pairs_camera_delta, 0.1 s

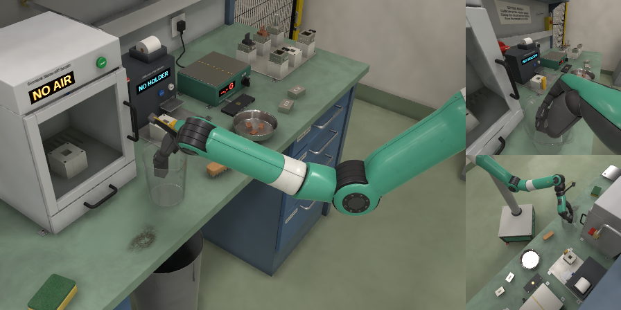R -187 -1 1339, -56 54 63, 30 -58 76, 12, tips 23 35 153, 24 79 154, 9 56 79. Camera 973, 4 -79 -61

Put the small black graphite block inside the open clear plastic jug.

position x=-8 y=+11 z=+11 rotation rx=+0.0 ry=-0.2 rz=+0.1 grip=-12 thumb thumb_x=+2 thumb_y=+16 thumb_z=-5 index index_x=+2 index_y=-16 index_z=-5 middle middle_x=+0 middle_y=+0 middle_z=+0
